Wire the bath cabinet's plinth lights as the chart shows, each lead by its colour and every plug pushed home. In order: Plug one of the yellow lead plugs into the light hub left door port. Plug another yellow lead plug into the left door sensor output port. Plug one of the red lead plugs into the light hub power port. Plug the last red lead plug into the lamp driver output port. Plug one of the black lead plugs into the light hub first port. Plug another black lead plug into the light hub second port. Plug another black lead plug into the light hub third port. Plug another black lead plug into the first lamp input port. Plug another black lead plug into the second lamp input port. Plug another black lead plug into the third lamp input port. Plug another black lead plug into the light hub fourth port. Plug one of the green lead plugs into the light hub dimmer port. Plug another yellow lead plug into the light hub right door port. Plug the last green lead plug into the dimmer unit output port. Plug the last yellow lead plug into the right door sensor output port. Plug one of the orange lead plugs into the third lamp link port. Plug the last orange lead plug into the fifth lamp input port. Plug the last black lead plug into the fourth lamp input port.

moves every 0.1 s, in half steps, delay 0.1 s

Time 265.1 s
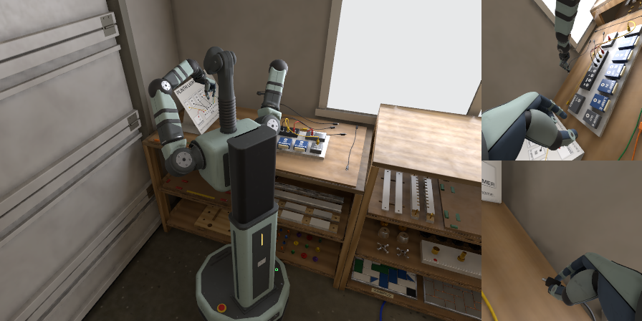C536 R541719695496599510523492597002t514529604i513549605m506538553r492536547e540631610 L456669625500600500441500419013t513479604i513443605m505463562r491466555e417623538

R488494455494494472500
R486494453494496472500
R484494452494496472500
R484492452494494472500
R486494451494494472500
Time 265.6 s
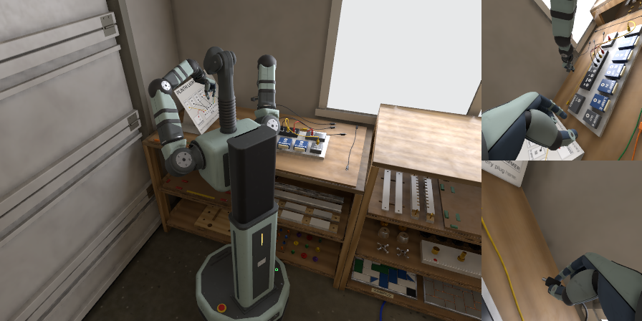C536 R538718683521598505516492598002t514529604i513549605m506538553r492536547e526624606 L456669625500600499441500419013t513479604i513443605m505463562r491466555e417623538

R488498451494496472500
R489500449494496472500
R489500447494494472500
R489498447494494472500
R491502443494496472500
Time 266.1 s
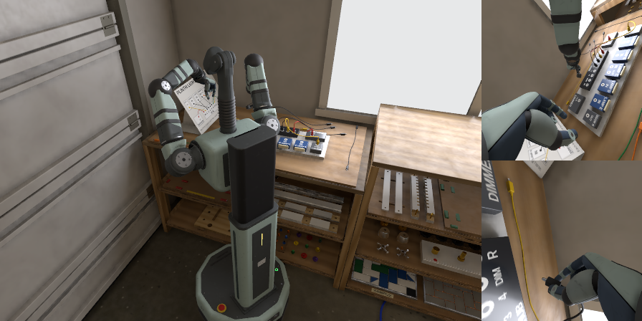C536 R535717669547588502508494600002t514529604i513549605m506538554r492536547e508621600 L456669625500600499441500419013t513479604i513443605m505463562r491466555e417623538

R496506438494496472500
R502512435494496472500
R506516439495496474500
R505520457495496478500
R503522477498496484500
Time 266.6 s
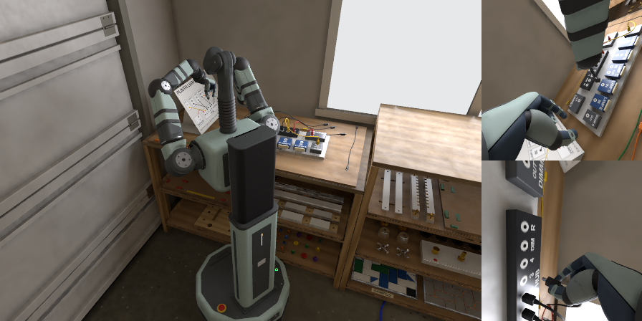C536 R536721654566575500503498600002t514529604i513549605m506538554r492536547e493624597 L456669624500600500441500419013t513479604i513443605m505463562r491466555e417623538

R503526492499498490500
R502526498
R500516498
hold
hold
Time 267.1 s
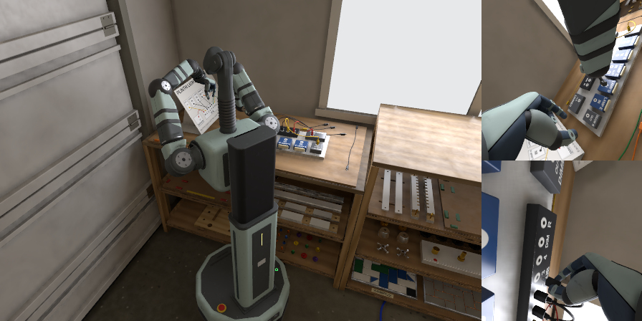C536 R536726654569572500502498600002t514529604i513549605m506538554r492536547e489629600 L456669625500600499441499419013t513479604i513443605m505463562r491466555e417623538

hold
hold
hold
R502498500
R502500502
hold
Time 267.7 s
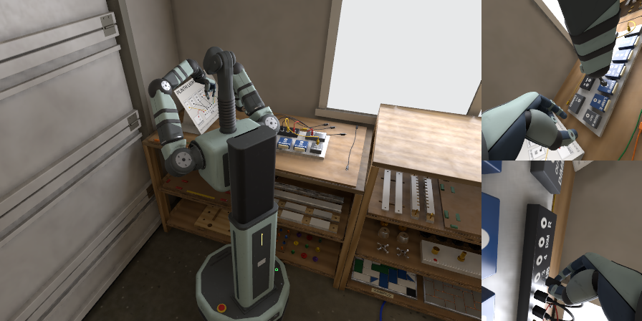C536 R536726654569572500502498600002t514529604i513549605m506538554r492536547e489630600 L456669625500600500441500419013t513479604i513443605m505463562r491466555e417623538

hold
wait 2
R499498496500500498500
R500502498498500496500
R500504498498500496500
R500508498497500494500
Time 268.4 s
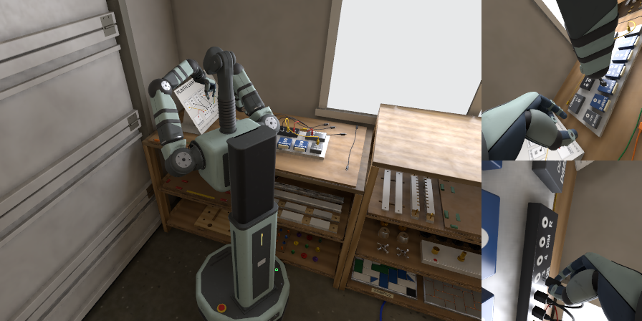C536 R537727654571571499502499600002t514529604i513549605m506538554r492536547e489630601 L456669625500600500441500419013t513479604i513443605m505463562r491466555e417623538

R499510496497500494500
R498512496
R500512498500500498500
R500508498
R500508498t501508497i501492497
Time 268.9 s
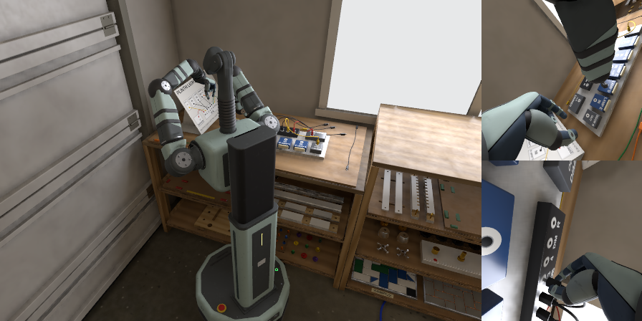C536 R537730654573568498502501600002t513529604i513549605m506538554r492536547e487634603 L456669625500600500441500419013t513479604i513443605m505463562r491466555e417623538

Rt502510497i502490497
Rt503511496i502488496m500500499
Rt503512496i502487495
R499502496t503514495i502485494
Rt504518493i504481492
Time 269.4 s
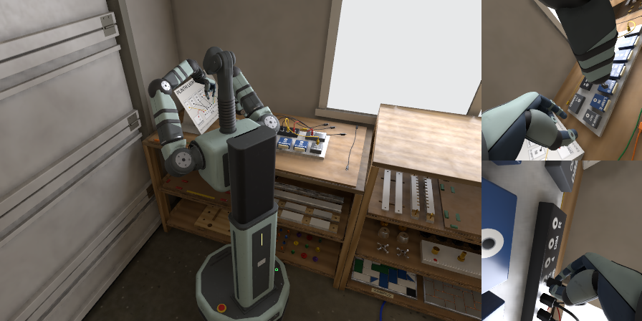C536 R537730654573568498502501600001t512530604i513549605m506538553r492536547e487635603 L456669625500600500441500419013t513479604i513443605m505463562r491466555e417623538

Rt505527487i506473486
Rt505528486i506472485
R499504496
R501506496
R501506494
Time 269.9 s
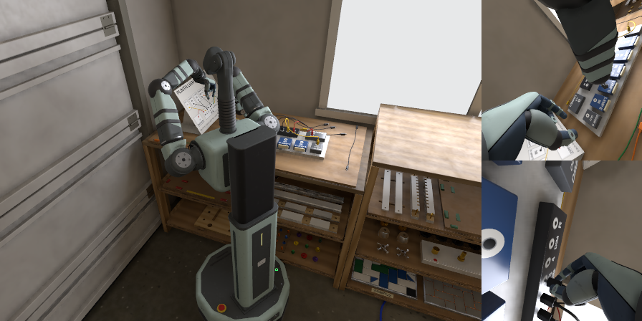C536 R537730654573568498502501600000t512531604i513549605m506538553r492536547e486635603 L456669624500600500441500419013t513479604i513443605m505463562r491466555e417624538

R501508494
R499510494
hold
R501510494
R501512494
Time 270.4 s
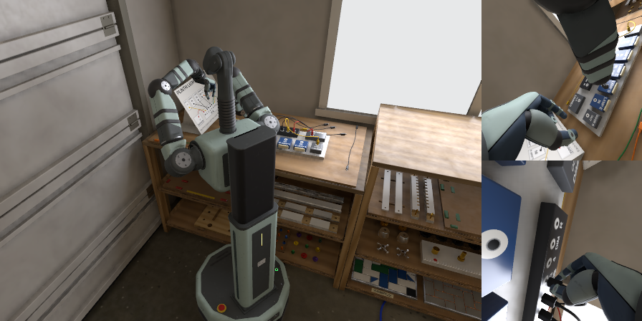C536 R536731654573568499502500600000t512531603i513549605m506538553r492536547e486636604 L456669624500600500441500419013t513479604i513443605m505463562r491466555e417623538

R501512494
R501514492
R501514492
R501512492
Rt507526487
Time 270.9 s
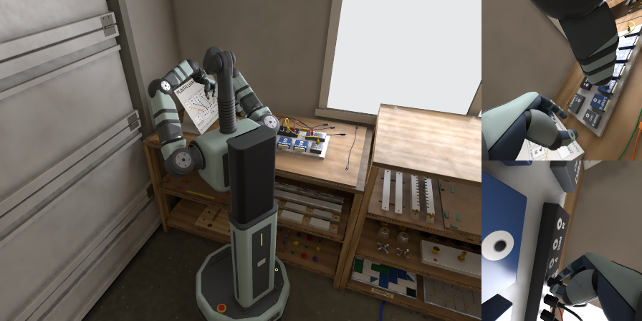C536 R536732654573568499502500600000t512531603i513549605m506538553r492536547e486637604 L456669624500600500441500419013t513479604i513443605m505463562r491466555e417624538

hold
hold
R501508494
R501504496
R502500498
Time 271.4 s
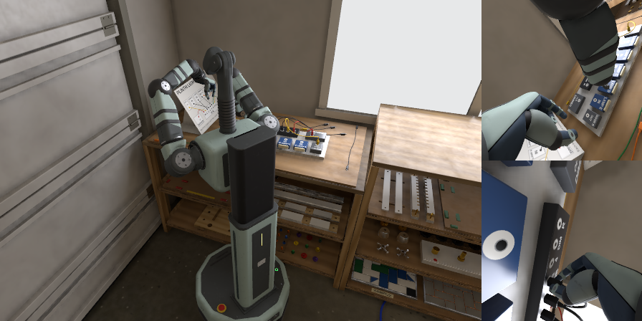C536 R536732654573568499502500600000t513531604i513549605m506538553r492536547e486637604 L456669624500600500441500419013t513479604i513443605m505463562r491466555e417624538

R500498498
R500498498
R500498498
hold
Rt503524489i505475487
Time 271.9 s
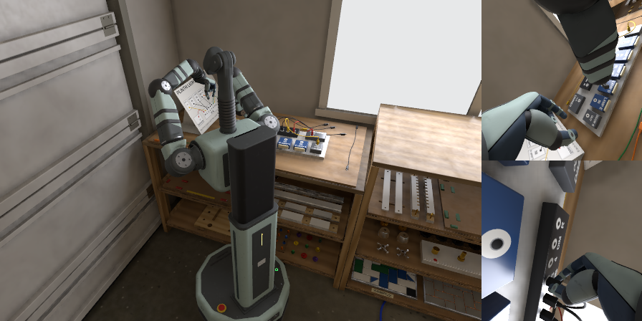C536 R537731654573568498502501600000t515531604i513549605m506538553r492536547e486636604 L456669625500600500441500419013t513479604i513443605m505463562r491466555e417624538

Rt502516494i503483493r500501499
Rt501507498i501492498r500500499
Rt501500500i501500500r500499500
Rt500500499i500501500r500499501
Rt500500499r500500501
Rt500500499i499500499
Rt500498500i499502500
Rt500494500i499506499m500500502r500499501
Rt499494501m500499504r500499504
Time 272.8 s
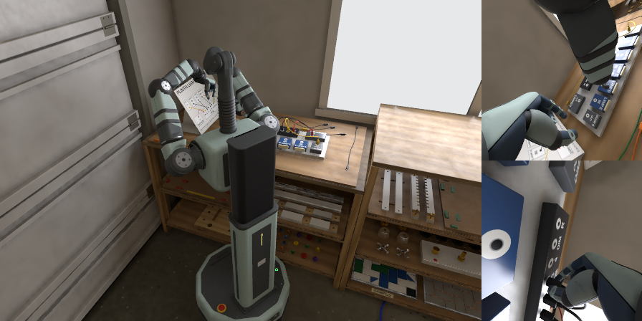C536 R537731654573568498502501600004t514528604i513551605m506538553r492536548e486636604 L456669625500600500441500419013t513479604i513443605m505463562r491466555e417623538

Rt499496501i500503500m500498505r500498505
Rm500499505r500499505
Rt499500500r500499504
Rm500501503
R492490497m500501503r500500502
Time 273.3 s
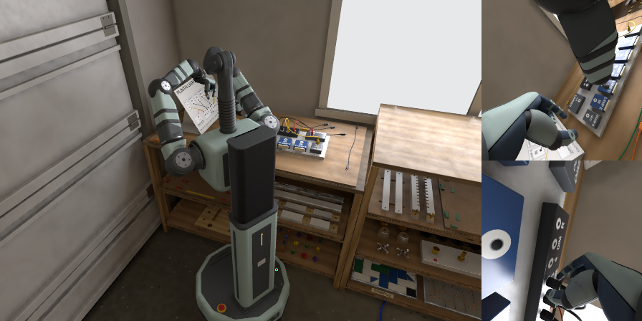C536 R537731654573568498502501600011t513522605i513556605m506536559r492534553e486636604 L456669625500600500441500419013t513479604i513443605m505463562r491466555e417623538

R480482499m500500502
R470468500m500500502
R466456502
R469444506502504502500
R475436507502508502500
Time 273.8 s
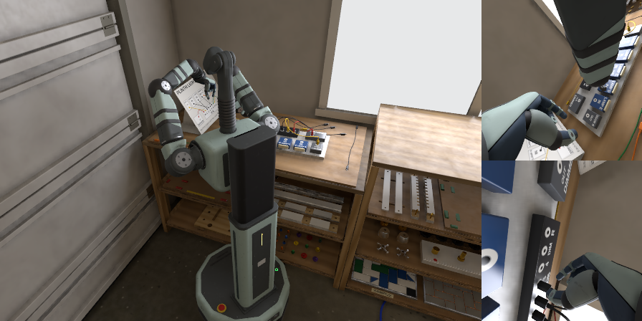C536 R531725655573568498502501600011t513522604i513556605m506536562r492534555e485631598 L456669625500600500441500419013t513479604i513443605m505463562r491466555e417623538

R481428508500510502500
R485426510501512504500
R487422512502512504500
R491422511502512504500
R497424510501512504500
